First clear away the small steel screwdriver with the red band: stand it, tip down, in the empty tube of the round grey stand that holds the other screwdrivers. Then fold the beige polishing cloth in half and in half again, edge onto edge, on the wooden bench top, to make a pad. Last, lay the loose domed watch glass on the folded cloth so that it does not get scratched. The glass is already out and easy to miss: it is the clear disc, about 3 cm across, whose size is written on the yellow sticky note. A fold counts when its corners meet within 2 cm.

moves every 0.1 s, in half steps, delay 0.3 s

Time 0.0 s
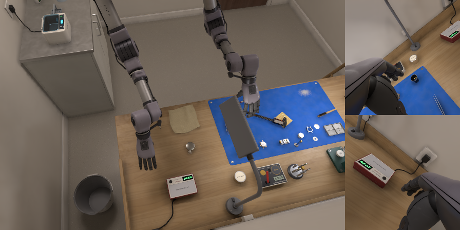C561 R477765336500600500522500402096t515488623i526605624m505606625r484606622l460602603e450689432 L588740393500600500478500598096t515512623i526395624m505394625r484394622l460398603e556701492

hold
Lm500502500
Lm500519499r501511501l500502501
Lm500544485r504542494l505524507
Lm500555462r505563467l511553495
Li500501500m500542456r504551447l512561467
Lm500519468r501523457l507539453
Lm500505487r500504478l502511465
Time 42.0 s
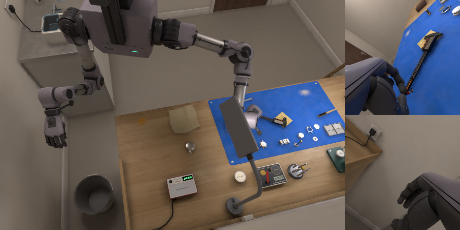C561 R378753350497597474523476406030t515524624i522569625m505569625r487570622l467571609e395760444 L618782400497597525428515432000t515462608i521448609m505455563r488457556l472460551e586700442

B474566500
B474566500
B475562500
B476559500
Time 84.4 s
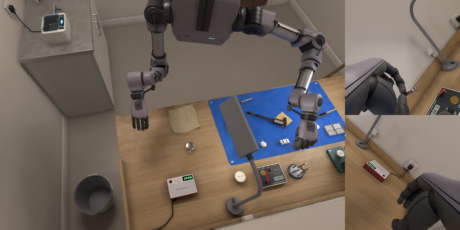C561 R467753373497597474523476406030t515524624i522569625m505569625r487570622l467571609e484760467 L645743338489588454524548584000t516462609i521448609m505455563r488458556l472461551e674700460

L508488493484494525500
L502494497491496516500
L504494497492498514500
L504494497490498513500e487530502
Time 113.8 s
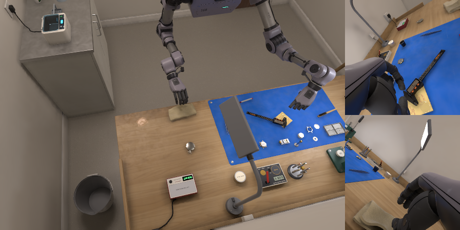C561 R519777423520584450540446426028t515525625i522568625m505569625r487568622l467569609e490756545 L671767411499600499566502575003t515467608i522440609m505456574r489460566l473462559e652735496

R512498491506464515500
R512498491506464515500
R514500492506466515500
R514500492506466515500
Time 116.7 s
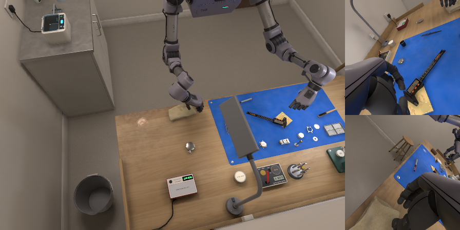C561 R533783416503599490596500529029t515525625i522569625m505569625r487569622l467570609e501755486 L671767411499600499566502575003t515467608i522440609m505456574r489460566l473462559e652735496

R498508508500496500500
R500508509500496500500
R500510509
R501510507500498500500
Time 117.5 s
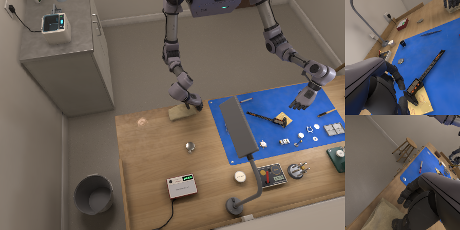C561 R533786419503599490594500534030t515524625i522569625m505569625r487569622l467570609e501757489 L671767411499600499566501575003t515467608i522440609m505456574r489460566l473462559e652735496

R500512500
R500510500
R500510500
R501510498
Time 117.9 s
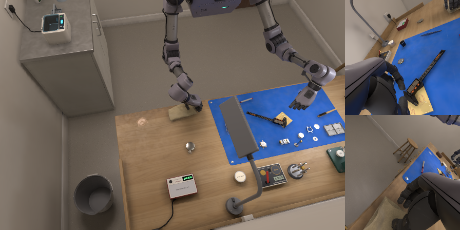C561 R532789419503599491594500535030t515524625i522569625m505569625r487569622l467570609e501757490 L671767411499600499566501575003t515467608i522440609m505456574r489460566l473462559e652735496

R500508500
R500506500
R500508500
R500510500
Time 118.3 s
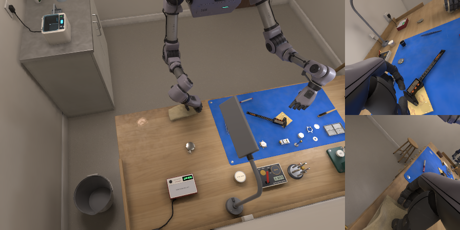C561 R532791419503599490594500535030t515524625i522569625m505569625r487569622l467570609e501757490 L671767411499600499566502575003t515467608i522440609m505456574r489460566l473462559e652735496

R500500500
hold
hold
hold
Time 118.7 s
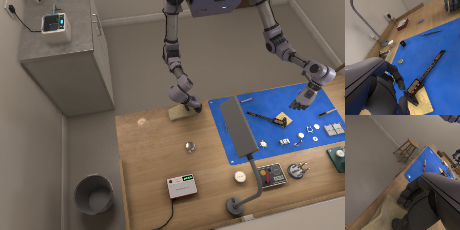C561 R532791419503599490594501535029t516525624i522569625m505569625r487569622l467570609e501757490 L671767410499600499566502575003t515467608i522440609m505456574r489460566l473462559e652735496

hold
Rt499499500
Rt499502500i500498500m500498500r500497500l500498500
R502502501t500505500i500495500m500495500r501494500l501495500
R502504501m500495500
R502506501t500506500i500495500m500495500r501494500l501495500
Rt500506500i500495500m500495500r501494500l501495500
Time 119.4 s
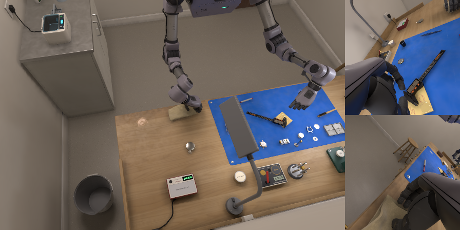C561 R532791419503599490594501535030t515525624i522569625m505569625r487569622l467570609e501757490 L671767411499600499566502575003t515467608i522440609m505456574r489460566l473462559e652735496

Ri500495500m500495500r501494500l501495500
Rt500507500i499494500m500495500r501494499l501495500
R501506503t501507500i499494500m500494500r501494499l501495500
Rt501508499i499494500m500494500r501494500l501495500
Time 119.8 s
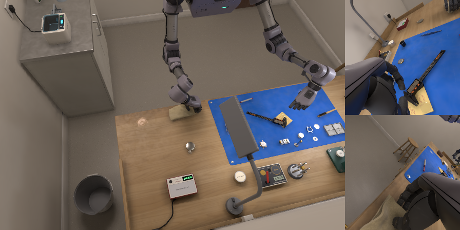C561 R532791419503599490594501535019t515529625i522563626m505563626r488561622l468564609e501757490 L671767410499600499566502575003t515467608i522440609m505456574r489460566l473462559e652735496

Rt501504499i499494500m500494500l501495500
Ri499493500m500494500r500495500l501495500
Ri499493498m500494499r500495500l501495500
R501508503i499493498m500494499l501494500
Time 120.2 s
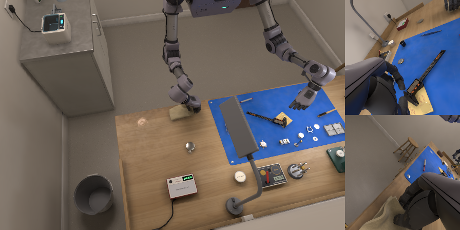C561 R532791419503599490594501535008t514533625i521556626m505556626r489554622l470557609e501757490 L671767410499600499566502575003t515467608i522440609m505456574r489460566l473462559e652735496

Rt501509498m500498499
R499506502t502518495i499492497m500497498
Rt503526491i499488495m500495497
Rt503526491i499487495
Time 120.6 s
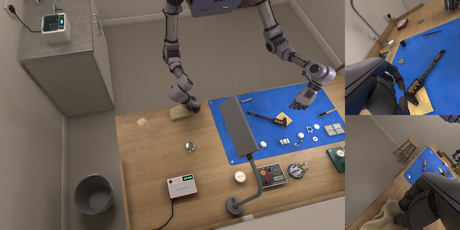C561 R533791419503599490594501535003t514532625i521550625m505550626r489548622l471551610e501757490 L671767410499600499566502575003t515467608i522440609m505456574r489460566l473462559e652735496

Rm500493497
Rt503526491i499487495
hold
hold
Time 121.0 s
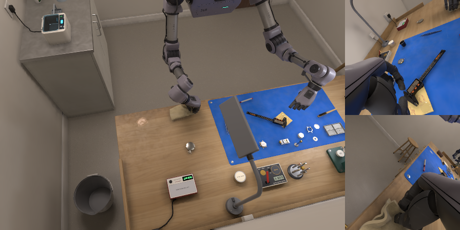C561 R532791419503599490594501535000t514535625i521549625m505550626r489548622l472549609e501757490 L671767410499600499566502575003t515467608i522440609m505456574r489460566l473462559e652735496

R501500503t504526490i499486494m500492496
R499494502502500497500
R497486501
R496480500502500497500
R495478497502500497500
R495478497503500495500
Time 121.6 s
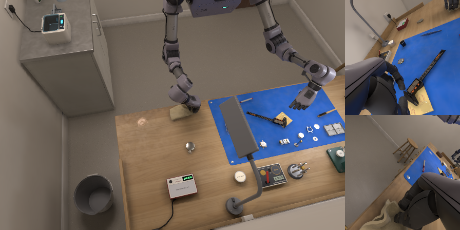C561 R532790419504599491594499535000t514535625i521549625m505550626r489548622l472549609e501757490 L671767411499600499566501575003t515467608i522440609m505456574r489460566l473462559e652735496

R495482497
R495488497502500497500
hold
hold
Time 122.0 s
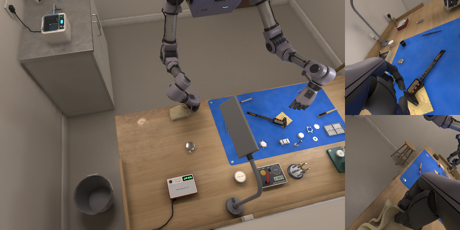C561 R531786419507599492594496534000t514535625i521549625m505550626r489547622l472548609e497756488 L671767411499600499566502575003t515467608i522440609m505456574r489460566l473462559e652735496

hold
hold
R496492500500500496500
R490484497501500494500
R481476494503500490500
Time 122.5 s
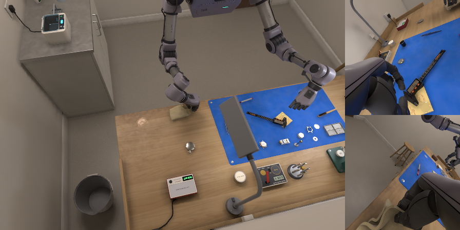C561 R531785419508599493594495534000t514535625i521549625m505550626r489547622l472548609e496756487 L671767411499600499566502575003t515467608i522440609m505456574r489460566l473462559e652735496

R475472491506500485500
R467472486507500479500
R457474483510500474500
R449482481512500470500
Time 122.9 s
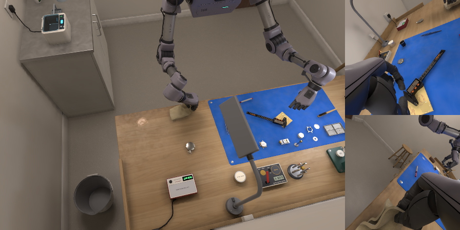C561 R529782418512599494593491534000t514535625i521549625m505550626r489547622l472548609e490755486 L671767411499600499566502575003t515467608i522440609m505456574r489460566l473462559e652735496

R444492481513500468500
R444506481512500466500
R447518480511500467500
R457532483510500474500
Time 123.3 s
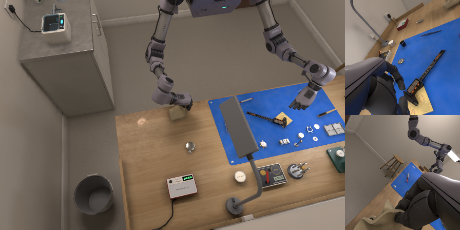C561 R521776415530596501590472533000t514535625i521549625m505550626r489547622l472548609e474748482 L671767411499600499566502575003t515467608i522440609m505456574r489460566l473462559e652735496

R468540487507500479500
R479540493506500485500
R489534496502500492500
R494528499
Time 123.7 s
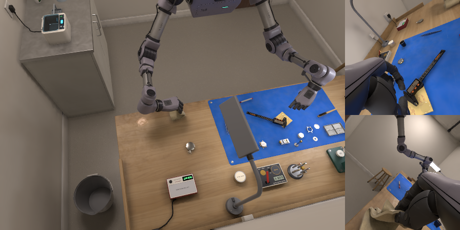C561 R511779411550586508581450530000t514536625i521549625m505551626r489547622l472548609e467742476 L671767411499600499566502575003t515467608i522440609m505456574r489460566l473462559e652735496

R498520499500500500500
R500510500
hold
hold
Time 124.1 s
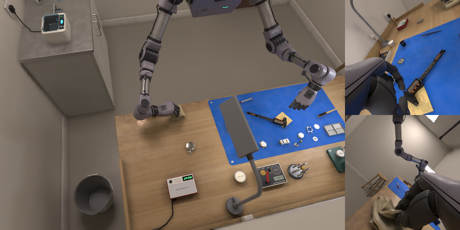C561 R508786410557581510577442529000t513536625i521549625m505551626r489547622l472548609e469740472 L671767411499600499566501575003t515467608i522440609m505456574r489460566l473462559e652735496

hold
Rt504522492i499489496m500494497r500501500l500502500 L500514500t500504500i500496500
R498500499t502509496i500503500m500504498r499510501l498509501 L499528497t500507500i501493500
R487496495t502495499i501513501m500514500r499515500l496517500 L497546498t500510500i501490500
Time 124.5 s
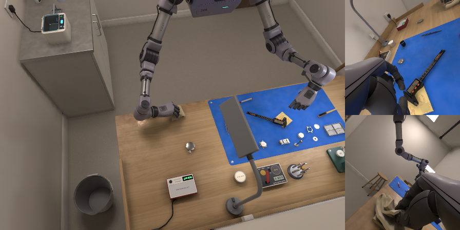C561 R508788410557581510577443529000t514536625i521549625m505551626r489547622l472548609e470740471 L671767411499600499566502575003t515467608i522440609m505456574r489460566l473462559e652735496

R475490491t501489500i502518500m500519501r499516500l496518500 L497554496498502499500t500509500i501491500
R469484490t502487500i502517498m500514500r499509499 L495556497t500507500
R470478488t500491500i501511498m500506499r499508500 L497552498
R474468490t500497500i500503500 L497542498500500500500
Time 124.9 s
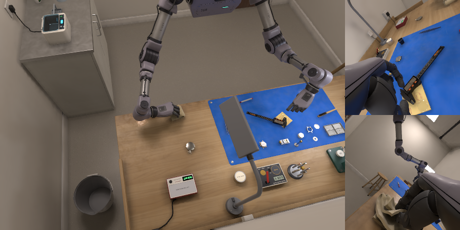C561 R506787410557581510577443529007t514535624i521556627m505559625r488558622l469560610e470740470 L671774410499600499566502575015t515475608i523432609m505456574r489460566l473462559e651735496

R477458492502502501500 L498530499
R483450493501508507500t500501500 L500516500
R489452496503514515500t500501500
R497462501504520521500 L500500500
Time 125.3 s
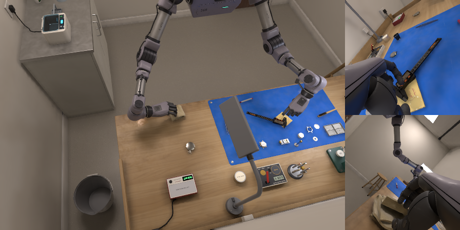C561 R500781407557581510577443528030t515524624i522569625m505569625r487568622l467569610e467736468 L670784410499600499567502575022t515480608i523428609m505456574r489460566l473462559e649736496

R503472502504524521500
R503478502504526523500
R503480502503526524500
R503478502503526524500
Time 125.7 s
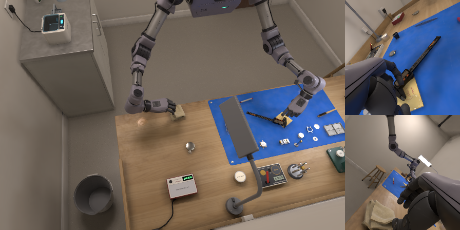C561 R498772406547588506586452518028t515525624i522568625m505569625r487569622l467569610e459735474 L670785410499600499567502575022t515480608i523428609m505456574r489460566l473462559e648736496

R503478502503526524500
R504478500503526524500
R504478500503524524500
R504480500504524523500
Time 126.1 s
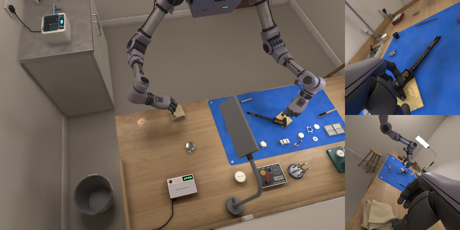C561 R498768407531595501595469499028t515525624i522568625m505569625r487569622l467569610e451735482 L670785410499600499567502575022t515480608i523428609m505456574r489460566l473462559e648736495

R504480500504524523500
R504484500503520520500
R504486500502518517500
R503490499502514513500
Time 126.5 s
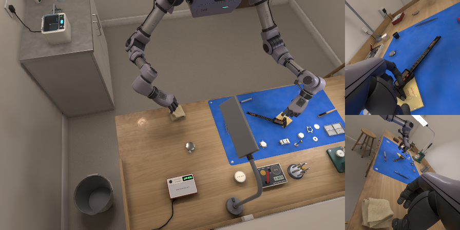C561 R498764407514599499597486481028t515525624i522568625m505569625r487569622l467569610e449735486 L670785410499600499567502575022t515480608i523428609m505456574r489460566l473462559e648737496

R501492498501508510500
R500496500502504505500
hold
hold
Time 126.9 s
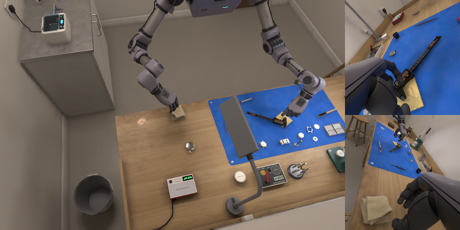C561 R498761407502600500595498469028t515525624i522568625m505569625r487569622l467569610e452738486 L670785410499600499567502575022t515480608i523428609m505456574r489460566l473462559e648737496

hold
R504504497501504503500
R506508494503510504500
R510512494504518505500
R511516492507522508500
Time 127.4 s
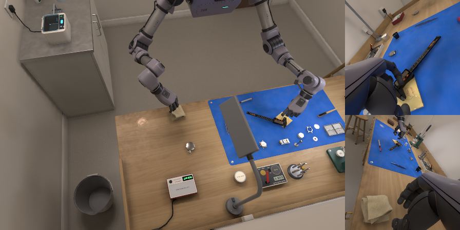C561 R498761407501600501595499468028t515525624i522568625m505569625r487569622l467569610e454739485 L670785410499600499567502575022t515480608i523428609m505456574r489460566l473462559e648737496

R513520489508528511500
R517522486508530511500
R517522486508532511500
R517524486509534512500
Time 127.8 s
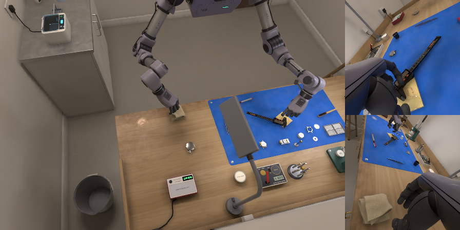C561 R500763406497600504590504457028t515525624i522568625m505569625r487569622l467569610e460743485 L670785410499600499567502575022t515480608i523428609m505456574r489460566l473462559e648737496

R515524485509534512500
R517524486509534512500
R516522488508532511500
R514524487508530511500
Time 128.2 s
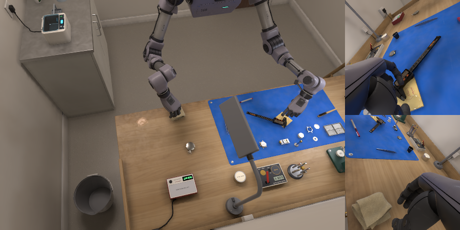C561 R503768403491599512577514438028t515525624i522568625m505569625r487569622l467569610e475749483 L670785410499600499567502575022t515480608i523428609m505456574r489460566l473462559e648737496

R513522489508526511500
R512524491506520510500
R506534494503514506500
R501542498
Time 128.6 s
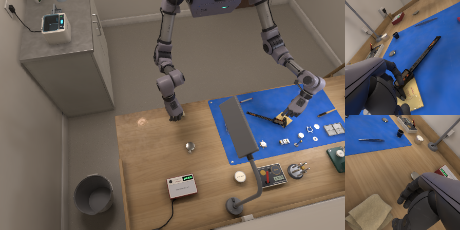C561 R506773400488597521558524422028t515525624i522568625m505569625r487569622l467569610e490752481 L670785410499600499567502575022t515480608i523428609m505456574r489460566l473462559e648737496

R499544502
R498538503
R497524505
R495512509
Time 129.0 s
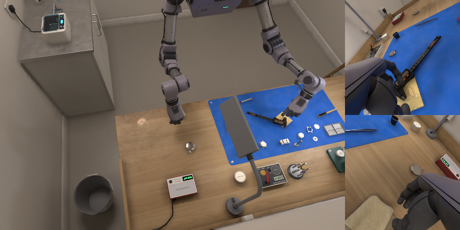C561 R507780399486596526548529418028t515525624i522568625m505569625r487569622l467569610e496753481 L670785410499600499567502575022t515480608i523428609m505456574r489460566l473462559e648737496

R496504511
R495500513
R495500513
R494500510
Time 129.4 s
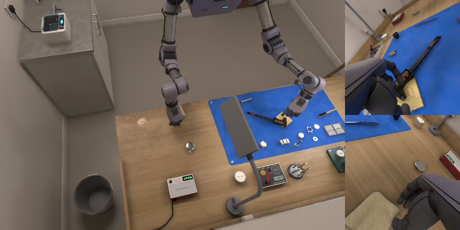C561 R507785400486596525549529418028t515525624i522568625m505569625r487569622l467569610e496754484 L670785410499600499567502575022t515480608i523428609m505456574r489460566l473462559e648737496

R496500507
hold
hold
hold
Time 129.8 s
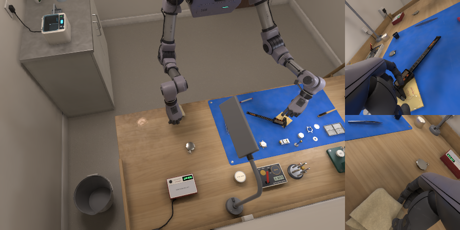C561 R506786403486596525549529418028t515525624i522568625m505569625r487569622l467569610e494755486 L670785410499600499567502575022t515480608i523428609m505456574r489460566l473462559e648737496

R494498490498504499500
R489498483494508499500
R484498487489518496500
R484500500483526493500
R483502514481530494500
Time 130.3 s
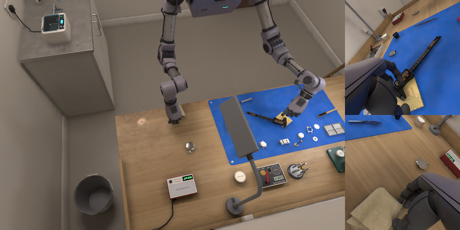C561 R505786403486596525548529417028t515525624i522568625m505569625r487569622l467569610e493755486 L670785410499600499567502575022t515480608i523428609m505456574r489460566l473462559e648737496

R487502520482530495500
R491500525483528493500
R493498526485524494500
R497498519
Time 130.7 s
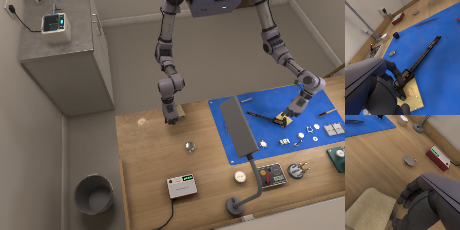C561 R502785402493598516534517407028t515525624i522568625m505569625r487569622l467569610e489757493 L670785410499600499567502575022t515480608i523428609m505456574r489460566l473462559e648737496

R499500506498504499500
R501500498
hold
hold
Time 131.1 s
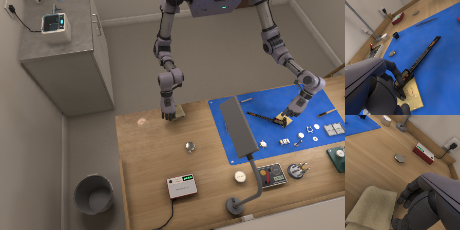C561 R501785406499600507519507402028t515525624i522568625m505569625r487569622l467569610e487759503 L670786410499600499567502575022t515480608i523428609m505456574r489460566l473462559e648736495

R500504500
R500510500
R500512500
R500512500
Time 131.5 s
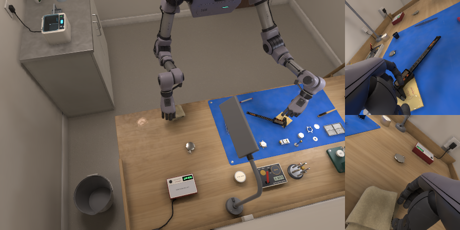C561 R501785406499600507518507402028t515525624i522568625m505569625r487569622l467569610e487759503 L670785410499600499567502575022t515480608i523428609m505456574r489460566l473462559e648737496

R500510500
R500510500
R500510500
R500508500
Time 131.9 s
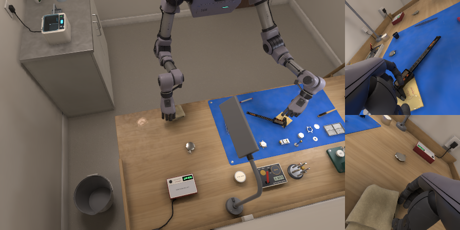C561 R501787406499600507518507402028t515525624i522568625m505569625r487569622l467569610e487759503 L670785410499600499567502575022t515480608i523428609m505456574r489460566l473462559e648737496

R500506500
R500506500
R500506500
R500504500
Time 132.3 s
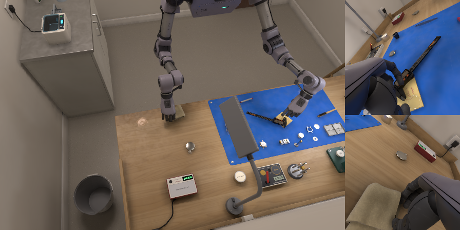C561 R501789406499600507518507402028t515525624i522568625m505569625r487569622l467569610e487759504 L670785410499600499567502575022t515480608i523428609m505456574r489460566l473462559e648737496

R500504500
R500506500
R500506500
R500500500
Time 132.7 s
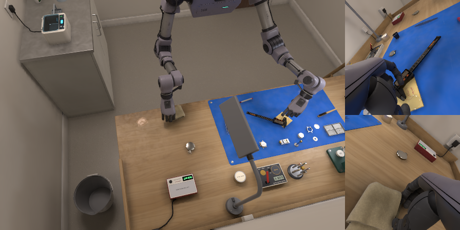C561 R501790406499600507518507402028t515525624i522568625m505569625r487569622l467569610e487759504 L670785410499600499567502575022t515480608i523428609m505456574r489460566l473462559e648737496

Ri500501500
hold
hold
Ri500501500
